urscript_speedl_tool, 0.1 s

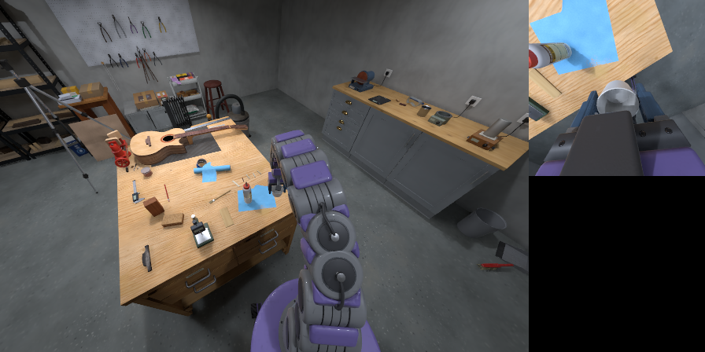R 69 745 574, 0 100 2, 99 0 11, 67. Base. Head -9 48. Camera 1865, 0 74 67, 100 0 0

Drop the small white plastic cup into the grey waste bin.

speedl(in_tool([-0.161, 0.066, -0.093, 0.00, 0.04, 0.07]), a=5)
rq_move(78)
set_base([0.000, 0.000, 0.00])
set_head([0.00, 0.00])
